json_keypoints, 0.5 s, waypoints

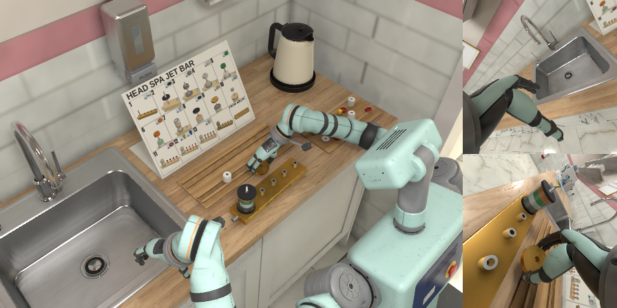R 546 -12 49, 21 -1 -98, 17 99 3, 51, tips 13 6 105, 20 69 106, 5 71 105. L 356 478 272, 0 1 -100, -91 -42 -1, 81, tips 13 10 103, 18 -89 104, 3 -90 105. Base. Camera -88 690 1118, 50 -46 -73, -68 -73 -1
{"right": {"points": [521.1, -11.3, 166.1, 540.3, -47.0, 47.7, 552.1, 22.9, 49.8], "thumb": [12.9, 6.3, 104.7], "index": [19.8, 69.1, 105.6], "middle": [5.4, 70.6, 105.3]}, "left": {"points": [355.7, 477.1, 392.2, 310.6, 456.9, 271.9, 401.9, 499.0, 272.5], "thumb": [12.7, 10.3, 103.3], "index": [17.8, -89.0, 104.3], "middle": [3.4, -89.5, 105.2]}, "base": [0.0, 0.0, 0.000]}

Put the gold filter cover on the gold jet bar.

{"right": {"points": [496.0, 67.8, 245.1, 497.6, 40.0, 125.1, 514.5, 93.3, 126.0], "thumb": [13.0, 17.4, 103.9], "index": [19.1, 64.4, 105.5], "middle": [5.4, 62.9, 104.3]}, "left": {"points": [355.6, 478.0, 391.8, 310.4, 457.7, 271.5, 401.8, 499.9, 272.2]}, "base": [-0.2, 0.0, 0.000]}
